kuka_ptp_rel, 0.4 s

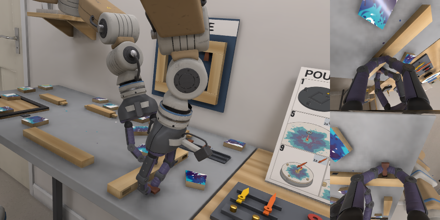R joints 92 10 -124 70 -51 22 -57, 427 -137 836, -11 17 -98, -85 -53 0, 7, tips 0 -12 145, 0 12 146. L joints 85 -6 -113 67 -43 -5 -29, 453 -58 851, 23 -37 -90, 94 -17 31, 0, tips 0 5 146, 0 -4 144. Torso joints 529. Base. Camera 254 -550 1125, 39 88 -28, 92 -38 10

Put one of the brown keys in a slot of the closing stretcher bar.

R: PTP_REL {A1 -0.04, A2 -0.17, A3 0.23, A4 0.33, A5 -0.08, A6 -0.32, A7 0.40}
R: GRIP(0.0)
